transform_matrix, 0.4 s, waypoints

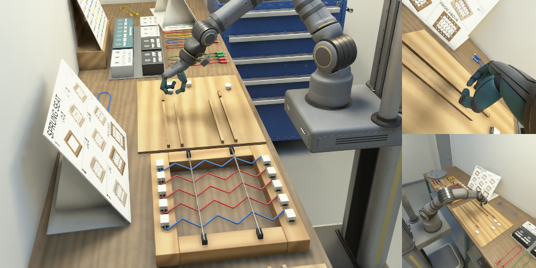R 552 -63 85, -1 6 -100, 100 0 -1, 2, tips 15 29 91, 15 50 92, 5 37 62. Base. Camera 621 1302 743, -10 -86 -51, -99 12 -2
matrix: -0.004 1.000 -0.008 0.552 0.998 0.005 0.055 -0.063 0.055 -0.008 -0.998 0.085; gripper: 0.002; thumb: 0.015 0.029 0.091; index: 0.015 0.050 0.092; middle: 0.005 0.037 0.062
base: 0.000 0.000 0.000

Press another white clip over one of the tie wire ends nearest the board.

matrix: -0.001 1.000 -0.004 0.555 1.000 0.001 0.001 -0.235 0.001 -0.004 -1.000 0.055; middle: 0.005 0.036 0.062
